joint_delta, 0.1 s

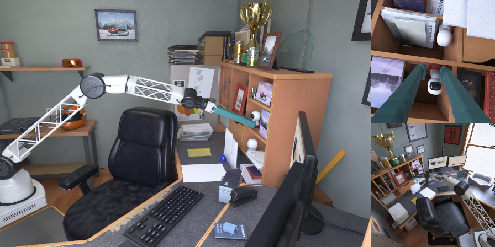R joints 49 47 57 29 11 -31, 1027 -1049 325, 67 -62 -40, 68 74 0, 44. Torso joints 235. Camera -300 -1560 771, 76 57 -32, 60 -80 1

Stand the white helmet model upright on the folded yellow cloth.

R499514480509496492500
